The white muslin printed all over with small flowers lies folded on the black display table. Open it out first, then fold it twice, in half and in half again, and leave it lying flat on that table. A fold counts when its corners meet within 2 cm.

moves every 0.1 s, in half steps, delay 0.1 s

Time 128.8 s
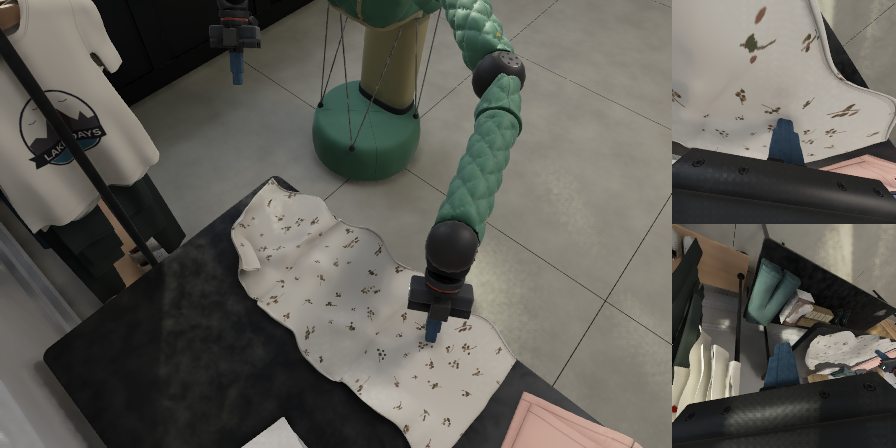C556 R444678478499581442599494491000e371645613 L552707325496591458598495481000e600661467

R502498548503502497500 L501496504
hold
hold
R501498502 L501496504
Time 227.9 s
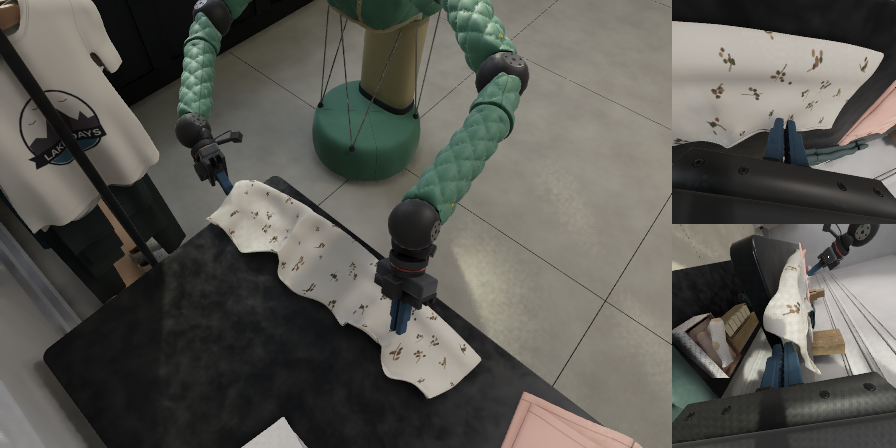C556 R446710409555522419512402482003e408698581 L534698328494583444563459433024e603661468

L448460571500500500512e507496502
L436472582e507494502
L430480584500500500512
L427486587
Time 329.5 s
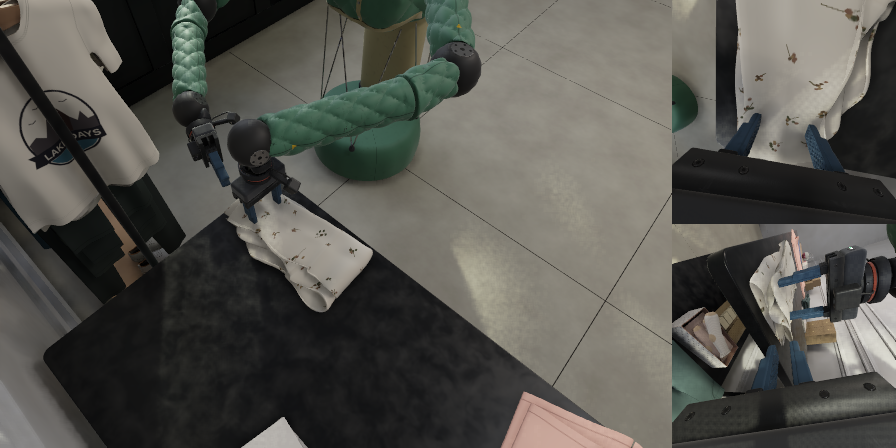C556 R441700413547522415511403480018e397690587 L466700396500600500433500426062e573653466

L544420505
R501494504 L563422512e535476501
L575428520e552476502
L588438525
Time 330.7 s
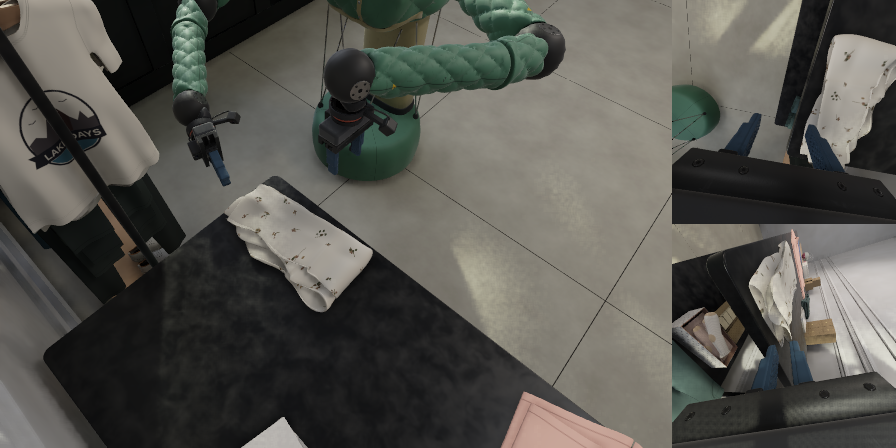C556 R442699414547522415511403480018e397690587 L511674409499600500433500426062e617647472

L497498503
hold
L501496504
R501494504
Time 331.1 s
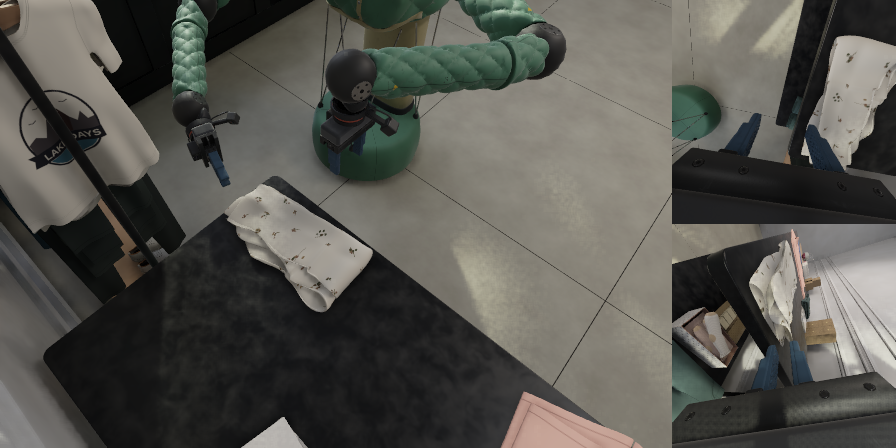C556 R442699414547522415511403480018e397690587 L511675409500600500433500426062e618647472

L501496504
hold
hold
R512492511500506500506 L489496499500492500500
R523488517500514500500e485450497 L478496496500484500500
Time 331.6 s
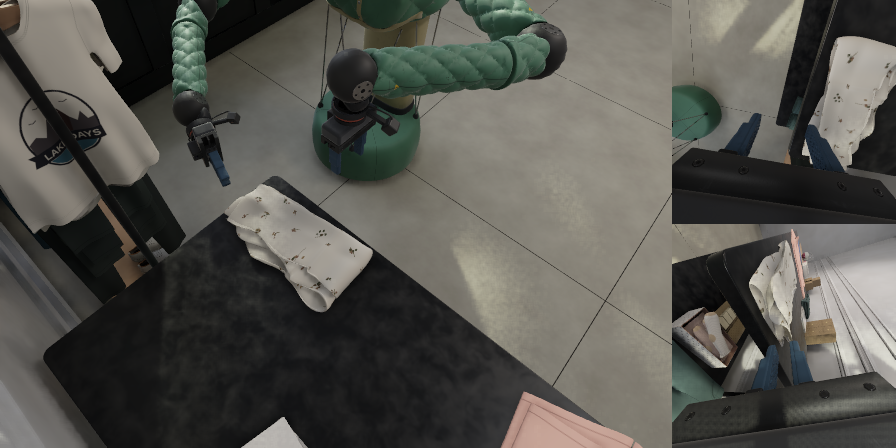C556 R441700414547522415511403480018e396689587 L511675409500600500433500426062e617647472

R530482522498516501500 L468496493499482498500
R532482525498514501505 L472496492497482500497
R542488521500510500500 L475498495498484501500
R534490518500508500500 L482498494500486500500
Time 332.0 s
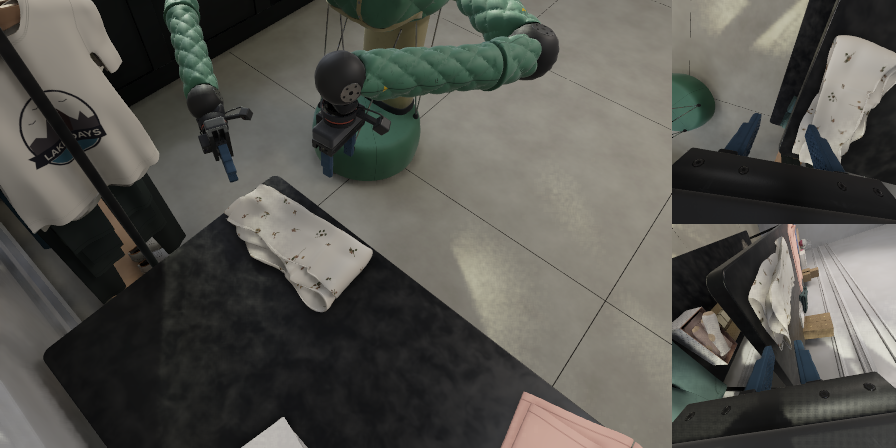C556 R447698417538522410508402480028e391660587 L505675407500600500443500418062e612646470

R526494515501506502500 L483498496500488500500
R515500514503508500500e543422468 L480498496500488500500
R515500514502508499500e545436472 L477496498500488500500
R516496512500508500500 L480496496500488500500
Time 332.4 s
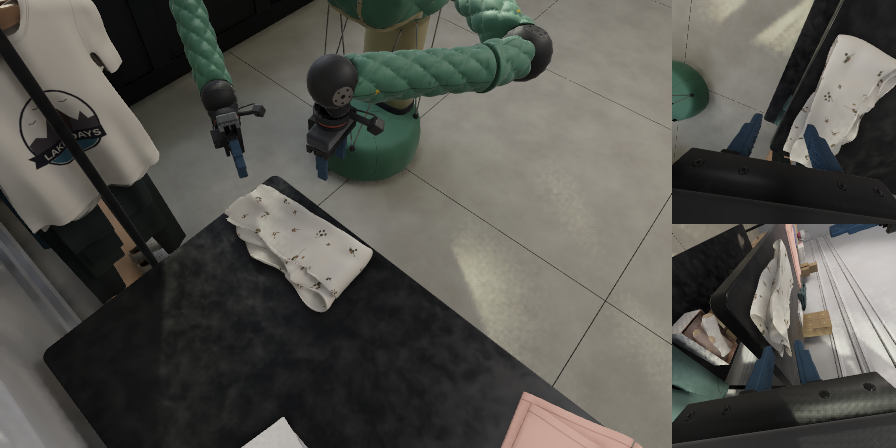C556 R451697419533522408507402479028e399633582 L501675405500600500451500413059e607646469

R522496513501506502500 L479498494498484501500
R537496513 L462500490498474501500
R545498512 L449502486500466500500
R543500507 L443504483499462498500
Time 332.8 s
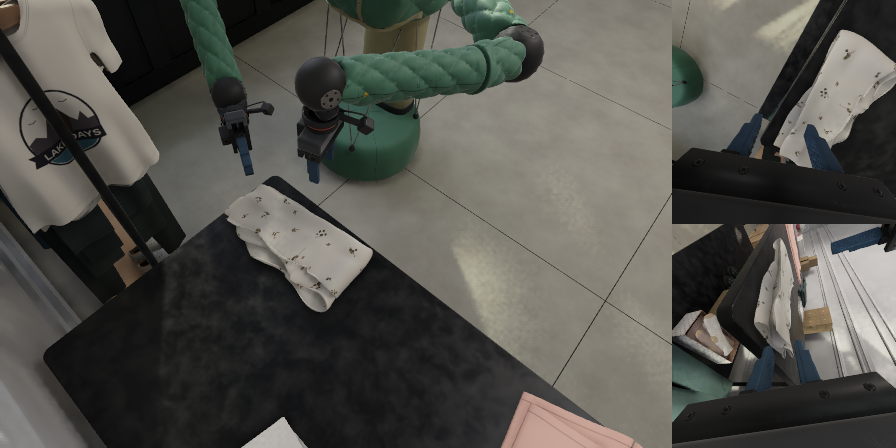C556 R457697421530522407507402479028e407622579 L495676403500600500464500407059e599646468

R531498505 L446508483499462498500e427500492
R518496506 L446508486498460501500e427500492
L449506486498460501497e428506493
L449506486500462500500e425506496
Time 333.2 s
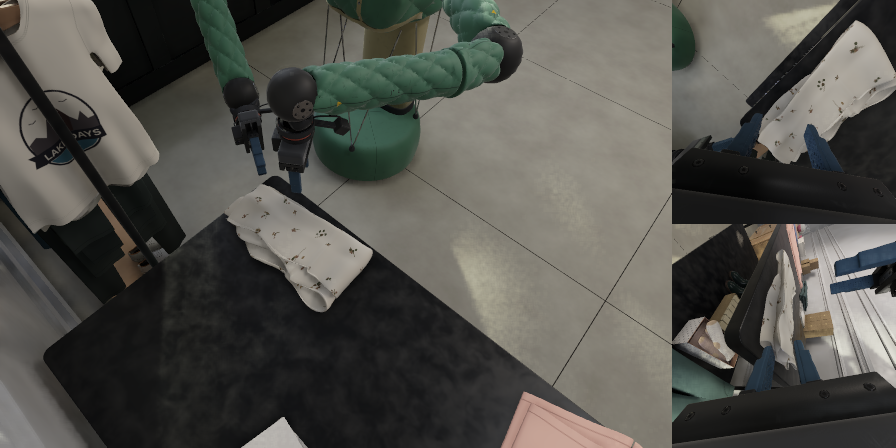C556 R462698422530522407507403479028e410619577 L484678399500600500491500400059e588645466

L449510486500462500500
L451512487500460500500
L451512487497460500500
L453512488497462500500
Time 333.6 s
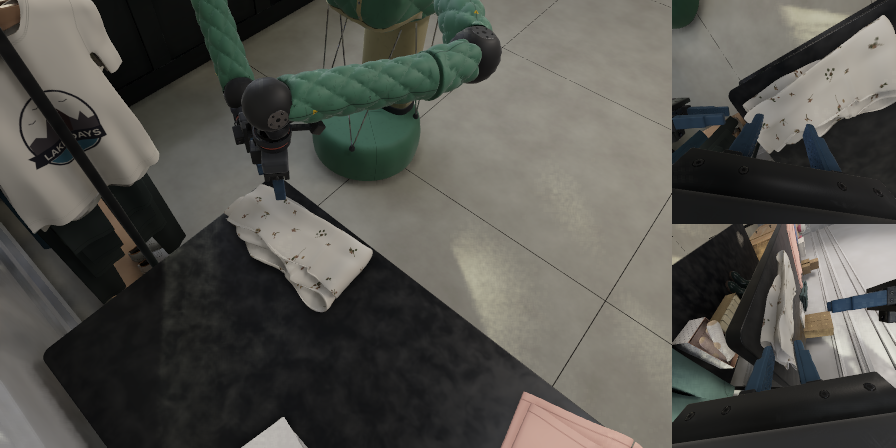C556 R462698422530523407507403479028e410619577 L473681395500600501519501402056e576645466

L453514488498462501497
L454514490500460500500
R503496503 L450518488500464500500
L440524486498472501500e400510510
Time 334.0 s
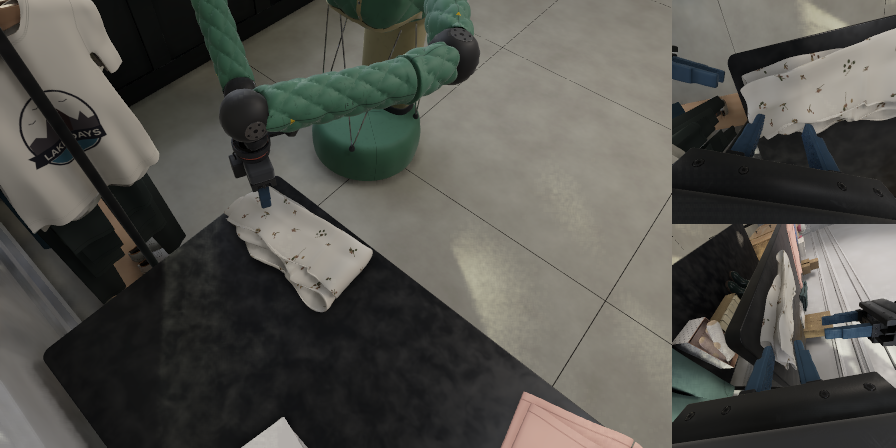C556 R462698422530523407507403479028e410619577 L464684392500600501546500411053e564647466

L434536485498482501500
L434552485
L448564489
L475568495
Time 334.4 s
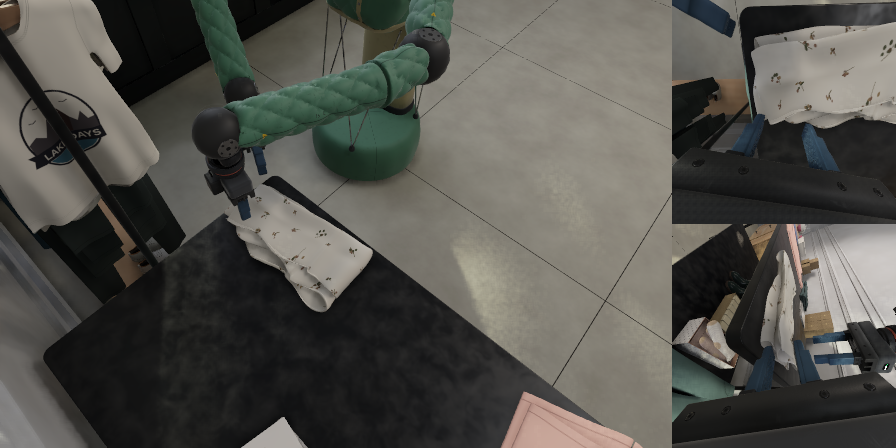C556 R462698422530522407507403479028e411619577 L450694389500600501555501417053e548650469

L496560501
R503494503 L503546503
L501528504
L498512504
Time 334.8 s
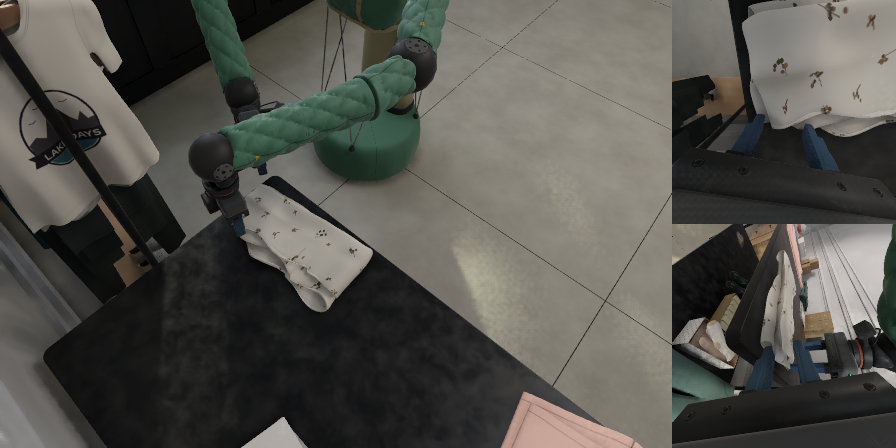C556 R462698422530523407507403479028e411619577 L449706388500600500555500416053e548656469

Re499526490
hold
L501498504
R501498504
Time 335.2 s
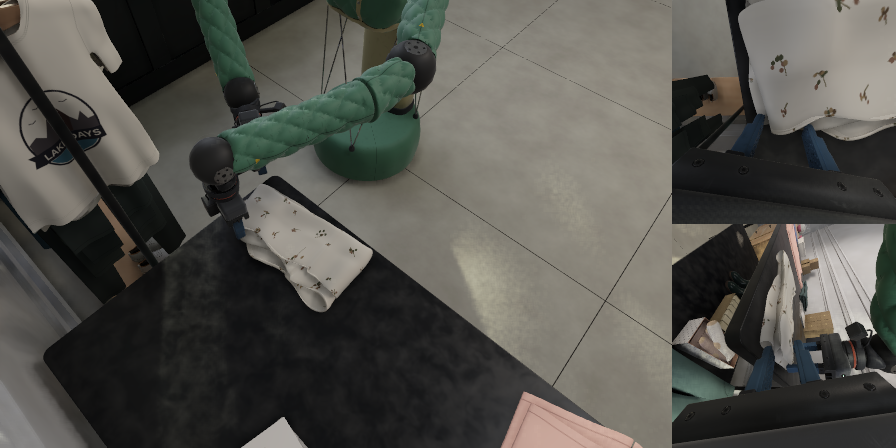C556 R462698422530522407507403479028e411619577 L449707388500600500555500416053e548656469

hold
hold
R509496492
R518498481
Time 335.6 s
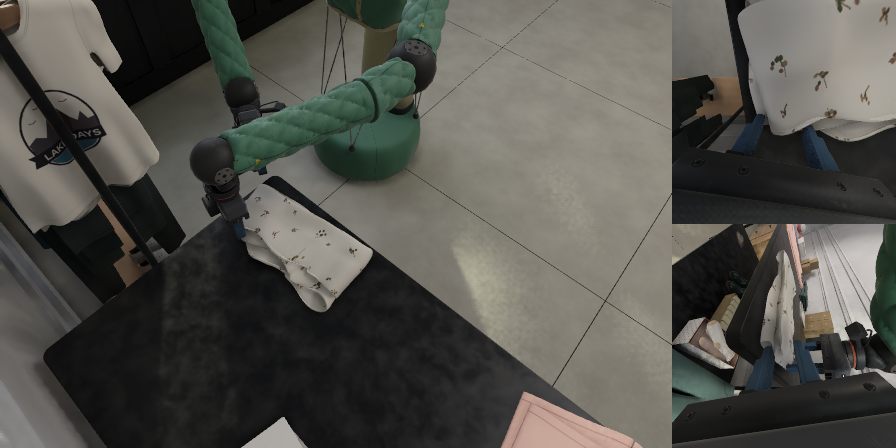C556 R462698422530522407507403479028e412619576 L449707388500600500555500416053e548656469

R522504476
R516508476
R506508476
R499504474
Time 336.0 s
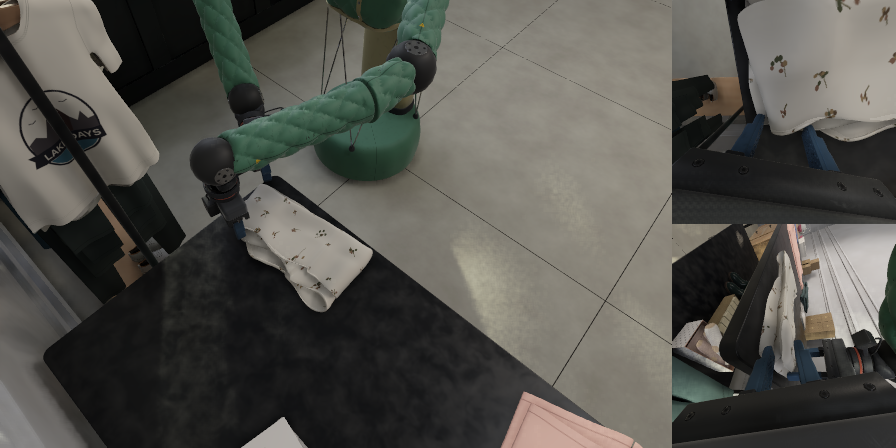C556 R466700416530523407507403478028e415624573 L449707388500600500555500416053e548656469

R495500476
R493498482500500500488
R495500491
R498506501500500500480
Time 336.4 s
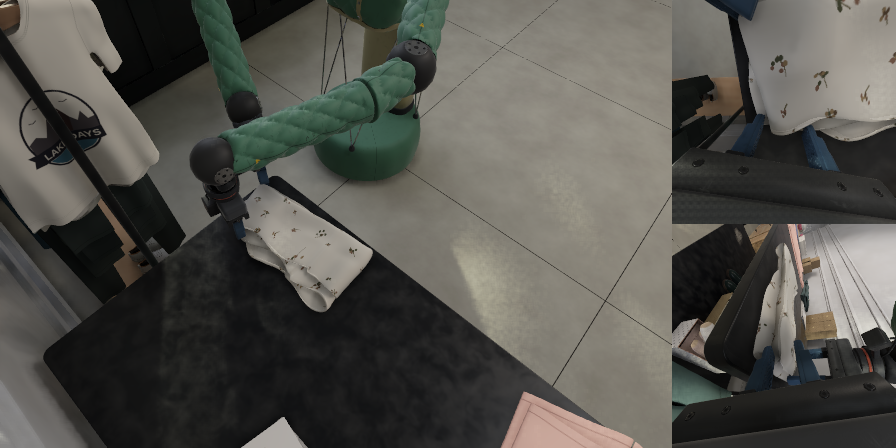C556 R464701411530523407507403478016e415630571 L449707388500600500555500416053e548656469

R502508506
R502506509
R502504506
hold
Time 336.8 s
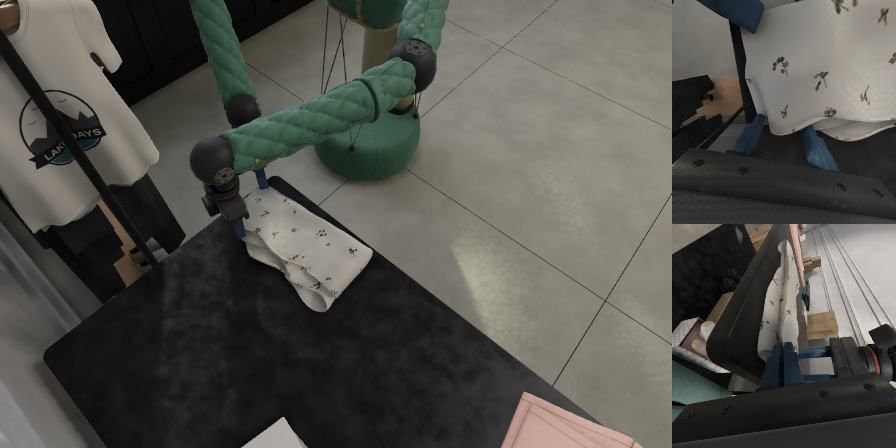C556 R464703411530523407507403478004e414631571 L449707388500600500555500416053e548656469

R503496503
hold
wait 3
R505494506
hold
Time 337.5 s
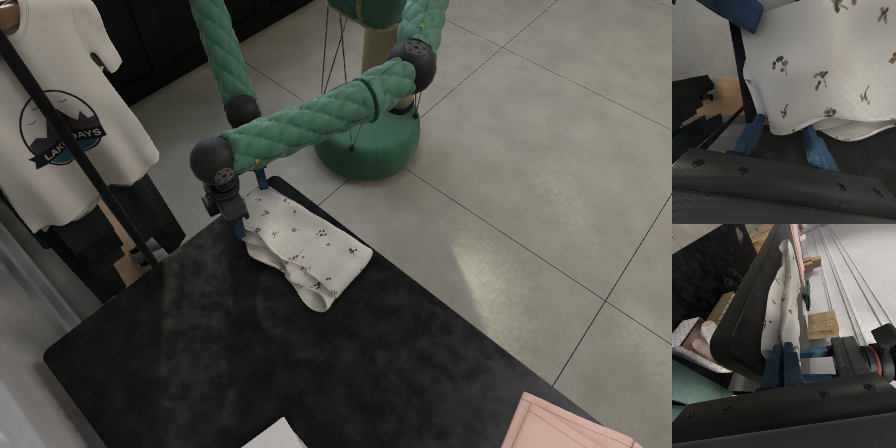C556 R464704411530523407507403478004e414631571 L449707388500600500555500416053e548656469

hold
hold
R505496506
R508496509e506520492
R510496512e506518492
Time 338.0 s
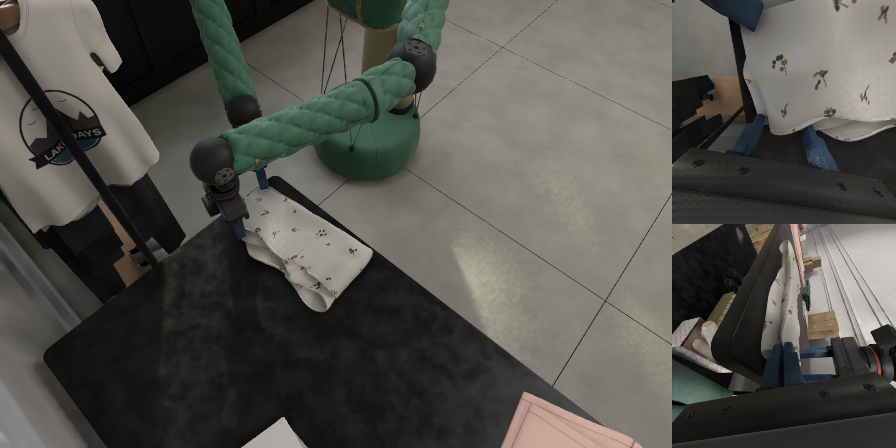C556 R464704412530523407507403478004e415630571 L449707388500600500555500416053e548656469

R510494512e502522493
R509498513
R508496512
hold
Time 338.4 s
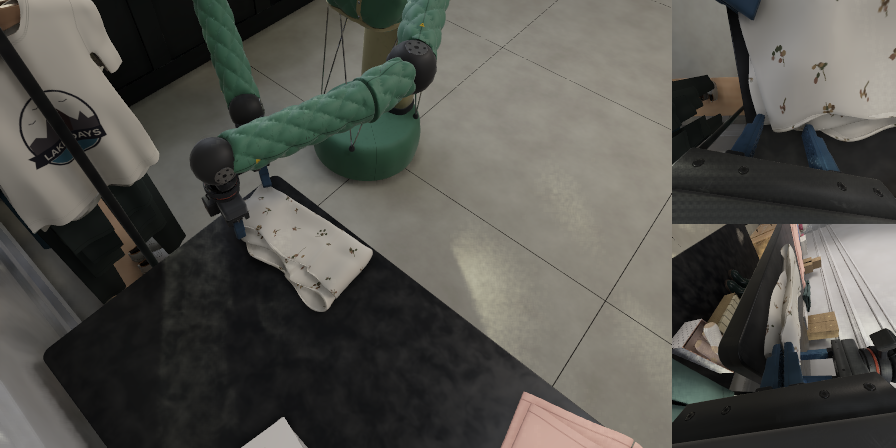C556 R466704414530523407507403478004e416627571 L449707388500600500555500416053e548656469

hold
hold
R501496504 L500496503
L500484503
L501470504
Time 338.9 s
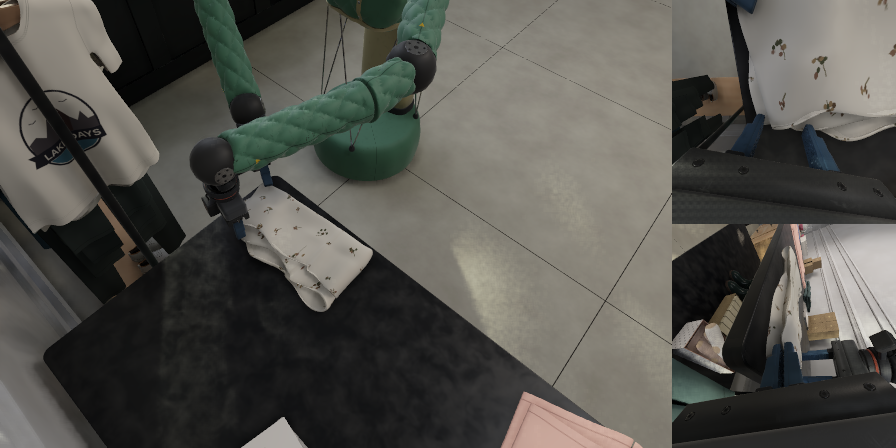C556 R466704414530523407507403478004e416627571 L449706388500600500555500416053e548655469

L502452506
L504442507499502498500
L505450509500512500500e471484506
L505466509500522500496e477486507
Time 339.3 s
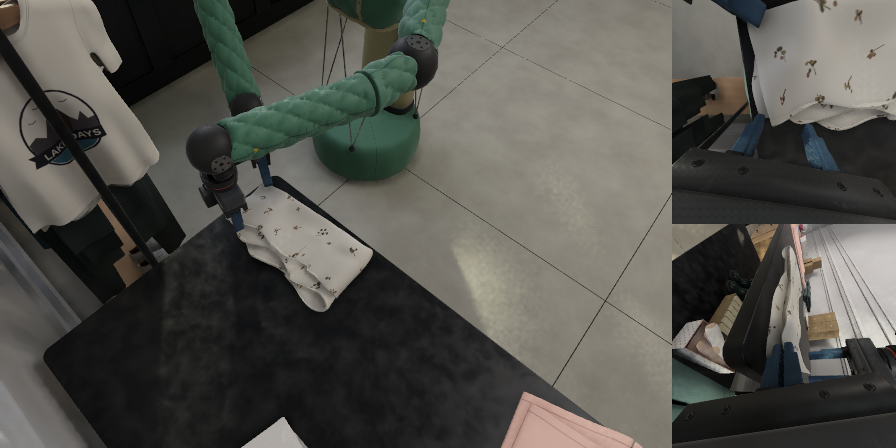C556 R466704414530523407507403478004e416627571 L449697389500600500552500415053e549651469

L507484508500530500500e478500506
R503494503 L505488509500536500495
L506496510500538500500
L506494510500538500500
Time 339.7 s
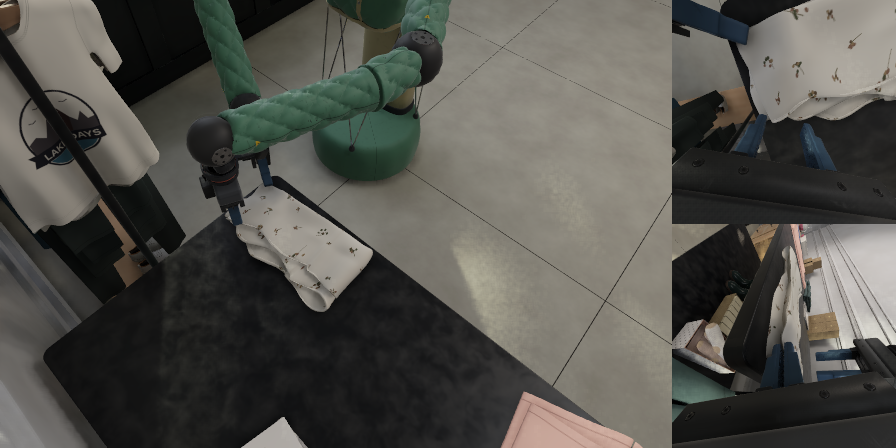C556 R466704414530523407507403478004e416627571 L450696390500600500531500405048e551650468

L508494512500538500500
L509494513500538500496
L509496513500538500500
L512496514500538500500
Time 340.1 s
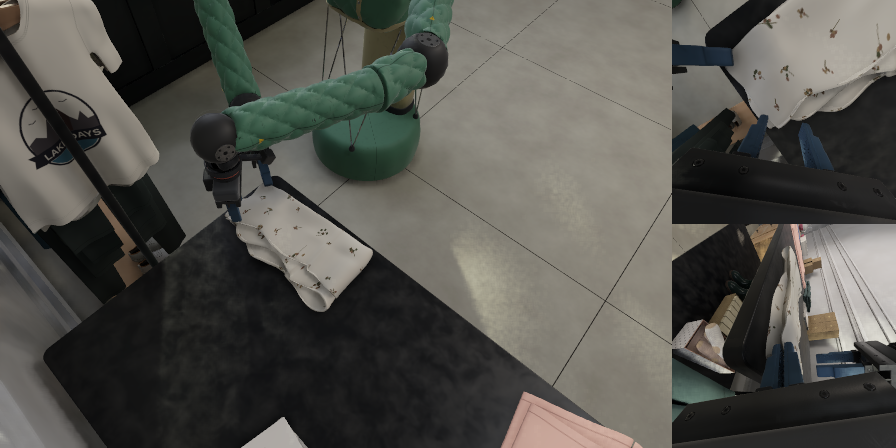C556 R466704414530523407507403478004e416627571 L452695392500600500504500400044e554651468

L510496515500538500500e493504501
L512496516500536500496
L513496518500538500500
L514498517500538500500
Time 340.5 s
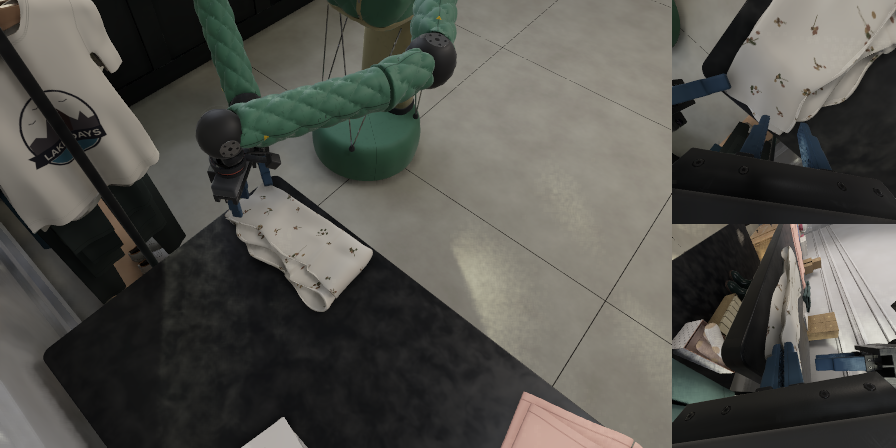C556 R466704414530523407507403478004e416627571 L454695394500600500477500403040e559650467

L514496517500538500500
L516494518500536500497
L516496521500536500500
L516494521500538500500
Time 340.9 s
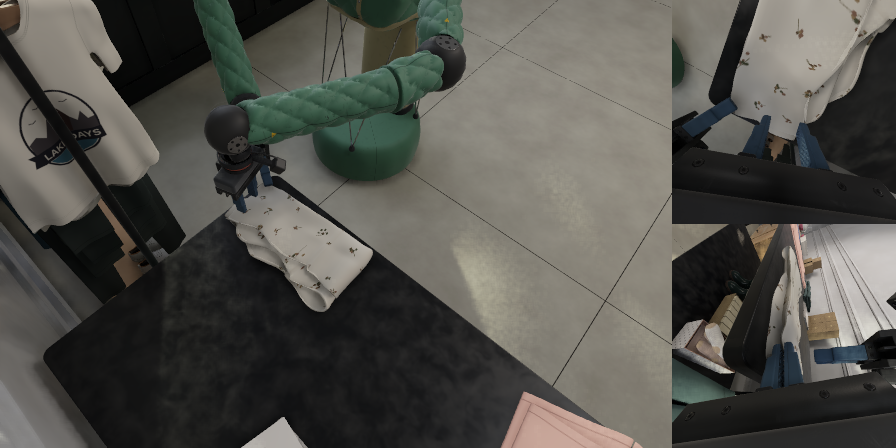C556 R466704414530523407507403478004e416627571 L457695397500600500453500412037e564651466

L517496520500538500500e502506499
L516494518500534500500e503500500
L509494513500522500500e493508501
L502492509500510500497e486508502
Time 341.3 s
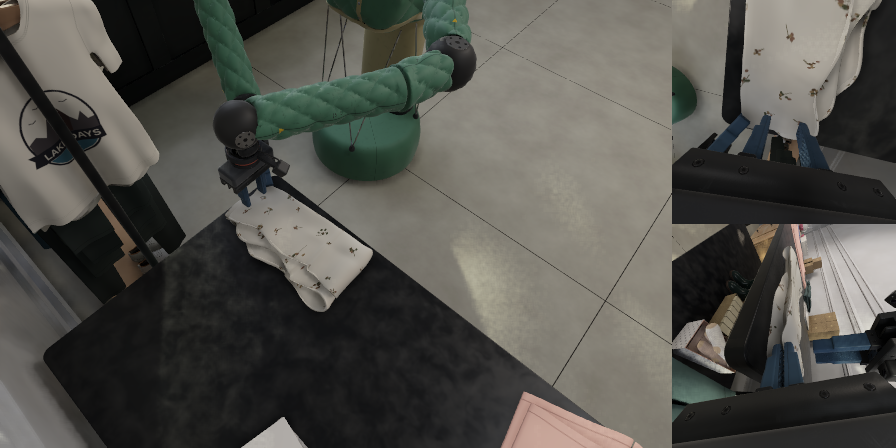C556 R466704414530523407507403478004e416627571 L460695400500600500434500425037e569651466

L501498504
hold
hold
hold
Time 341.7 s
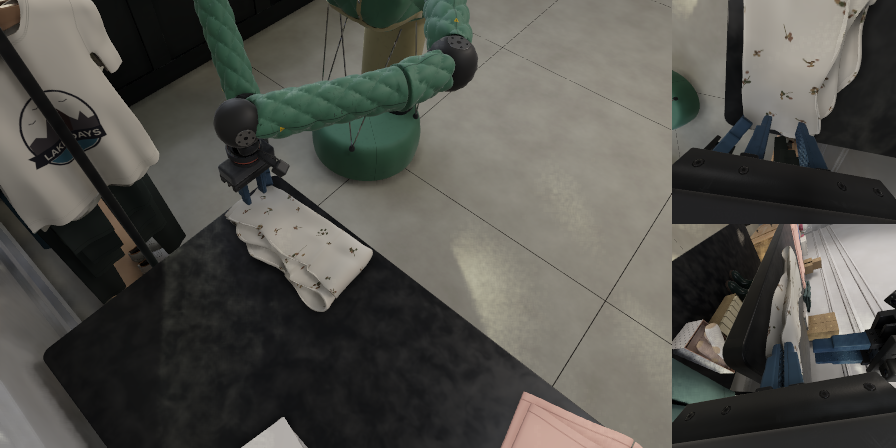C556 R466704414530523407507403478004e416627571 L460695400500600500433500426034e569651466

hold
hold
hold
L498496501
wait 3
